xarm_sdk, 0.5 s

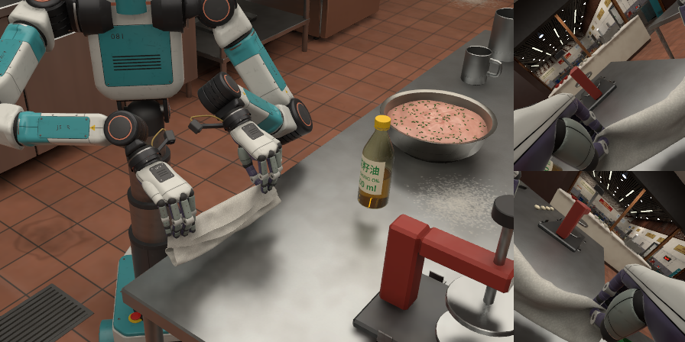R 561 100 113, 21 16 -96, 77 57 27, 0, tips 17 44 119, 21 60 122, 4 58 122, -12 54 119, -28 56 107. L 436 266 112, 21 16 -97, -77 -58 -26, 0, tips 16 -44 119, 21 -59 122, 4 -56 122, -12 -52 120, -27 -55 107. Camera 1591 122 914, -83 10 -55, 11 99 1
right.set_servo_cartesian([560.8, 100.0, 112.6, 164.5, -0.2, 126.6])
right.set_gripper_position(0)
right.move_thumb(16.5, 44.3, 119.2)
right.move_index(21.0, 59.6, 122.2)
right.move_middle(4.1, 58.1, 122.1)
right.move_ring(-12.3, 53.7, 119.3)
right.move_little(-28.1, 55.7, 107.4)
left.set_servo_cartesian([436.2, 266.1, 111.7, -164.9, 0.1, -53.1])
left.set_gripper_position(0)
left.move_thumb(16.4, -43.9, 118.7)
left.move_index(20.6, -58.6, 121.9)
left.move_middle(4.3, -55.9, 122.3)
left.move_ring(-12.4, -52.5, 119.7)
left.move_little(-27.5, -54.8, 107.1)

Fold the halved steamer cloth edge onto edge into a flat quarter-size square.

right.set_servo_cartesian([563.4, 100.5, 104.0, 164.0, -0.2, 127.1])
right.move_thumb(17.4, 53.4, 114.8)
right.move_index(20.4, 49.5, 119.0)
right.move_middle(4.3, 54.0, 120.4)
right.move_ring(-12.3, 54.5, 119.2)
right.move_little(-28.0, 55.7, 107.5)
left.set_servo_cartesian([437.9, 268.2, 104.2, -163.9, 0.0, -53.1])
left.move_thumb(17.4, -53.1, 114.8)
left.move_index(20.8, -49.4, 118.9)
left.move_middle(3.8, -52.5, 120.6)
left.move_ring(-12.4, -52.4, 119.6)
left.move_little(-27.1, -54.6, 107.5)
